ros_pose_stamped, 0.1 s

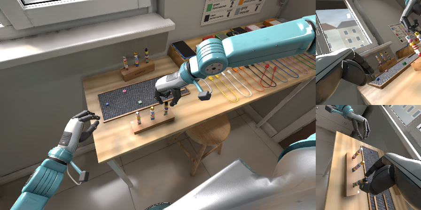R 438 -224 100, -1 -1 -100, 69 73 -1, 12, tips 15 28 124, 15 66 125, 6 43 74. L 519 21 55, 50 -64 -59, -54 30 -79, 2, tips 15 -38 124, 21 -55 125, 4 -56 125. Base. Camera 164 -36 526, 52 -29 -80, -49 -87 0
right_pose: {position: {x: 0.4380, y: -0.2243, z: 0.0999}, orientation: {x: -0.370, y: -0.929, z: 0.007, w: 0.000}}
right_gripper: {position: 0.0118}
right_thumb: {thumb_x: 0.0152, thumb_y: 0.0277, thumb_z: 0.1242}
right_index: {index_x: 0.0155, index_y: 0.0657, index_z: 0.1252}
right_middle: {middle_x: 0.0065, middle_y: 0.0432, middle_z: 0.0737}
left_pose: {position: {x: 0.5192, y: 0.0214, z: 0.0551}, orientation: {x: -0.389, y: 0.801, z: -0.445, w: 0.093}}
left_gripper: {position: 0.0024}
left_thumb: {thumb_x: 0.0148, thumb_y: -0.0381, thumb_z: 0.1242}
left_index: {index_x: 0.0210, index_y: -0.0553, index_z: 0.1253}
left_middle: {middle_x: 0.0042, middle_y: -0.0556, middle_z: 0.1254}
base: {forward: 0.0000, left: 0.0000, turn_left: 0.000}

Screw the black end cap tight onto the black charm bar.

right_pose: {position: {x: 0.4386, y: -0.2248, z: 0.1008}, orientation: {x: -0.229, y: -0.973, z: 0.007, w: -0.001}}
right_gripper: {position: 0.0121}
right_thumb: {thumb_x: 0.0157, thumb_y: 0.0272, thumb_z: 0.1244}
right_index: {index_x: 0.0154, index_y: 0.0658, index_z: 0.1250}
right_middle: {middle_x: 0.0064, middle_y: 0.0432, middle_z: 0.0736}
left_pose: {position: {x: 0.5193, y: 0.0215, z: 0.0550}, orientation: {x: -0.389, y: 0.801, z: -0.445, w: 0.093}}
left_gripper: {position: 0.0023}
left_thumb: {thumb_x: 0.0146, thumb_y: -0.0385, thumb_z: 0.1243}
left_index: {index_x: 0.0210, index_y: -0.0555, index_z: 0.1254}
left_middle: {middle_x: 0.0043, middle_y: -0.0559, middle_z: 0.1249}
base: {forward: 0.0000, left: 0.0001, turn_left: 0.000}
